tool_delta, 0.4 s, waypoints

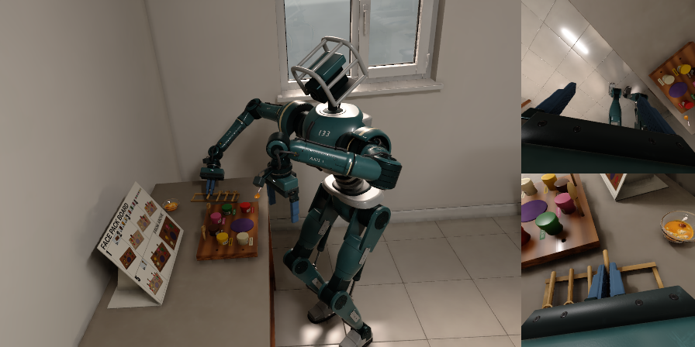R -333 974 1649, -16 65 -74, -99 -9 14, 8. L 8 666 1000, 0 100 0, -51 0 86, 110. Base. Camera 1017, -4 47 88, 100 9 0

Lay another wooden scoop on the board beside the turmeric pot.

R608518519476483453492 L500500500 B500500500
